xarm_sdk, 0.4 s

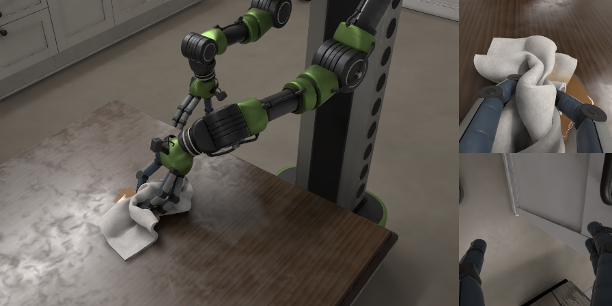R 389 -221 783, 46 0 -89, 89 0 46, 126, tips 0 -75 146, 12 74 147, -12 74 147. L 806 16 924, 78 -10 -62, -16 -99 -5, 14, tips 0 15 144, 12 -8 148, -12 -24 144. Camera 1341 665 1703, -62 -49 -62, -62 79 -1
right.set_servo_cartesian([389.3, -221.3, 783.1, 152.5, 0.2, 89.9])
right.set_gripper_position(850)
right.move_thumb(0.0, -74.9, 145.6)
right.move_index(11.5, 73.7, 146.7)
right.move_middle(-11.5, 73.7, 146.7)
left.set_servo_cartesian([805.8, 16.0, 924.0, -175.8, -51.9, -12.7])
left.set_gripper_position(94)
left.move_thumb(0.0, 15.0, 144.0)
left.move_index(11.5, -8.1, 148.4)
left.move_middle(-11.5, -23.9, 144.2)

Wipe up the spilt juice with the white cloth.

right.set_servo_cartesian([389.7, -221.2, 783.0, 152.5, 0.2, 89.9])
right.move_index(11.5, 73.6, 146.8)
right.move_middle(-11.5, 73.6, 146.8)
left.set_servo_cartesian([827.3, -53.1, 920.1, -176.4, -51.7, -12.6])
left.set_gripper_position(2)
left.move_thumb(0.0, -7.6, 133.0)
left.move_index(11.5, 17.8, 136.3)
left.move_middle(-11.5, -19.3, 143.5)
